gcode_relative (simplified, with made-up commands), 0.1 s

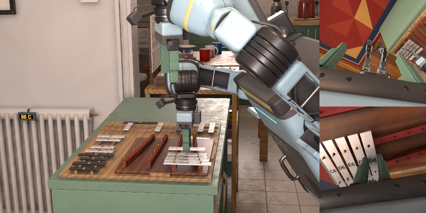R 363 -193 64, 0 -1 -100, -31 -95 1, 19. L 471 146 366, 0 0 -100, 0 -100 0, 110. Base. Camera 679 1368 600, -14 -96 -25, -99 16 -3

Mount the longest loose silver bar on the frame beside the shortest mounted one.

T1 G91 G1 X0.0 Y-0.1 Z-1.9 A0.0 B0.0 C0.0 S0.1
